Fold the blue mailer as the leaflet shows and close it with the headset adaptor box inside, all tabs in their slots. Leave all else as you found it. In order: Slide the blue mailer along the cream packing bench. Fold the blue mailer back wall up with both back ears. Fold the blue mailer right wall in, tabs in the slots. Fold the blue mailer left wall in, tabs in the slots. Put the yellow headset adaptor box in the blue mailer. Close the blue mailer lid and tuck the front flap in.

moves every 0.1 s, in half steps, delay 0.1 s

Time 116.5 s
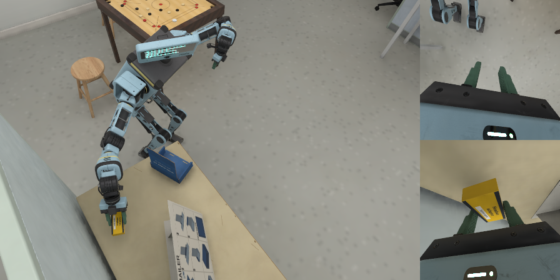C556 R411833351506585447599500511056e392813450 L530826611480597513553500585039e542794678

B531539462
B531539461
B531540461
B531540462
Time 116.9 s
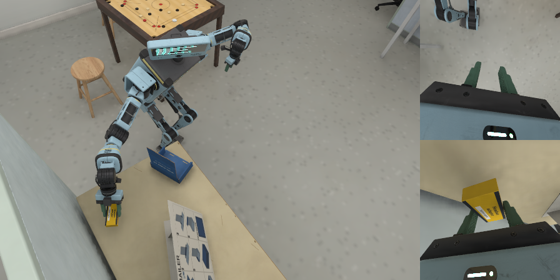C556 R403833361500585447600500499056e396813461 L551826605481597515562500578039e571794671

B531539462
B530538462
B530538463
B530538464
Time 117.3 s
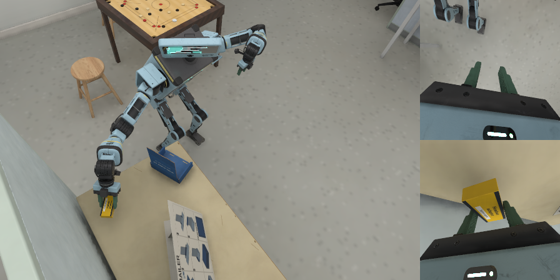C556 R396833372494585448599500488056e400813472 L571826597483597517571500571039e599794660

B529537464
B528536465
B527535466
B526533468
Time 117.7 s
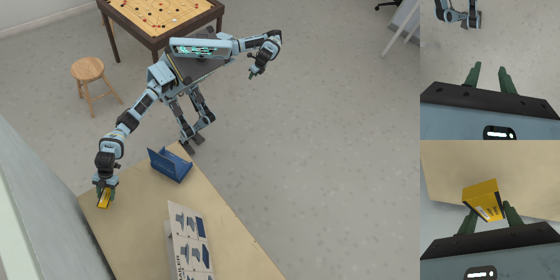C556 R391833382488585448597500478056e406813481 L590826588485597519578500563039e623794647

B525532469
B523531471
B522529472
B521527474
